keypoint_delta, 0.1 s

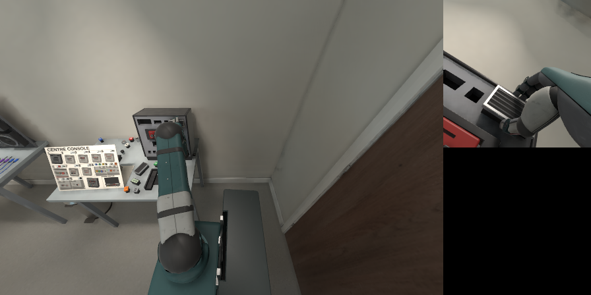R -300 575 810, -27 24 93, 0 -97 25, 44, tips 15 17 124, 21 76 125, 4 76 125. Base. Head -86 45. Camera 902, 0 70 71, 100 0 0

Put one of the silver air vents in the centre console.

R500500500500486505501515497t502525494i499484496m500492498 B500500500 E501500
